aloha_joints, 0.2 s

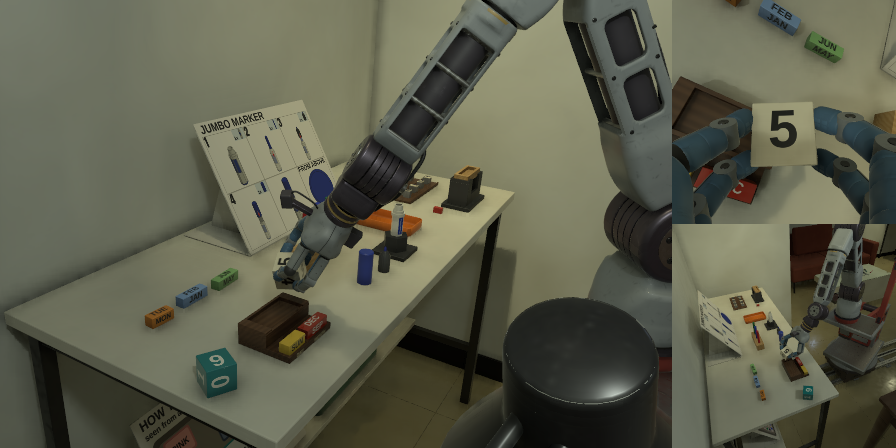R joints -5 23 125 95 -22 -7, 866 -48 105, 49 -33 -80, -8 -94 34, 40, tips 18 -28 146, 18 28 146, -18 28 146, -18 -28 146. Torso joints 330. Base. Camera 780 825 536, 2 -93 -37, -100 -4 5
[-0.080, 0.405, 2.178, 1.657, -0.380, -0.130, 0.32, 0.018, -0.028, 0.146, 0.018, 0.028, 0.146, -0.018, 0.028, 0.146, -0.018, -0.028, 0.146, 0.330, 0.000, 0.000, 0.000]

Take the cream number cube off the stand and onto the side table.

[-0.077, 0.402, 2.176, 1.692, -0.403, -0.337, 0.19, 0.018, -0.016, 0.143, 0.018, 0.011, 0.141, -0.018, 0.011, 0.141, -0.018, -0.010, 0.141, 0.330, 0.000, 0.000, 0.000]
